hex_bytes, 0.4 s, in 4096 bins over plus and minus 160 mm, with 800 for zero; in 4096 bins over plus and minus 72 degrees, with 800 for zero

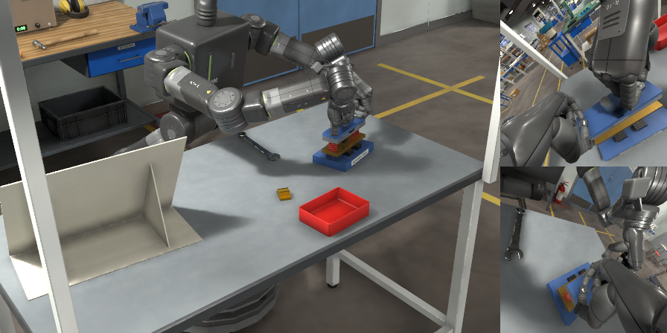R 210 809 1683, 0 100 0, 13 0 99, 4, tips 18 33 106, 20 61 108, 6 43 71, -10 40 63, -21 39 57. L 285 809 1784, 0 100 0, -79 0 61, 5, tips 18 -33 106, 18 -60 108, 7 -44 71, -9 -40 63, -21 -40 57. Base. Camera 909, -2 47 88, 100 4 0

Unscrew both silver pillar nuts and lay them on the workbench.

7FF80A7FD7F87F85F0FFF7FF7DF8147F482C81D8008017CD8028067CF7FA8087DB80380F7F880B8005EAFFF7FE81B80D7FC7E48138017FF7CD8018027DD7F97F87E0800800800
